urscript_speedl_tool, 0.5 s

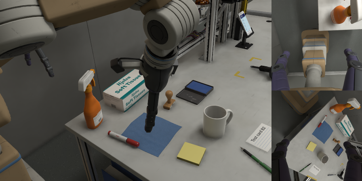R -9 350 498, -22 88 42, -4 -44 90, 126, tips 0 -74 146, 0 74 147. L -381 420 826, 0 100 0, 75 0 -66, 126, tips 0 75 146, 0 -74 147. Camera 693, -5 55 83, 100 9 0

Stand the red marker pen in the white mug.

speedl(in_tool([0.044, -0.050, 0.204, -0.54, 0.54, 0.69]), a=5) # right
rq_move(0) # right
set_thumb([0.000, 0.000, 0.000]) # right
set_index([0.000, 0.000, 0.000]) # right
speedl(in_tool([0.001, 0.000, 0.000, 0.00, 0.00, 0.00]), a=5) # left
rq_move(0) # left
set_thumb([0.000, 0.000, 0.000]) # left
set_index([0.000, 0.000, 0.000]) # left
